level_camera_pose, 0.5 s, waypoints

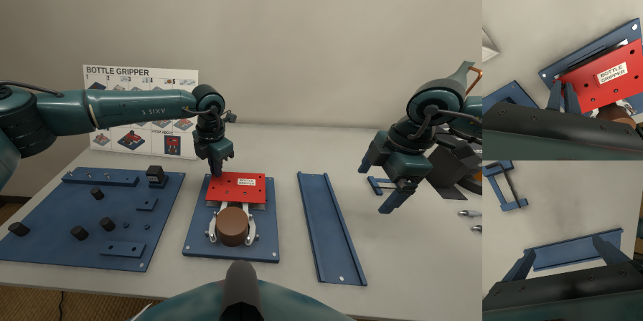R 311 342 287, 0 100 0, -9 0 -100, 110. L -72 387 385, 0 100 0, 69 0 -72, 8. Base. Head 0 42. Camera 1278, 0 67 74, 100 0 0
R578585322500600500491500400110 L482597346500600500569500428008 B500500500 E500500

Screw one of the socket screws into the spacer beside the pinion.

L482597346500600500572500430023 E499500
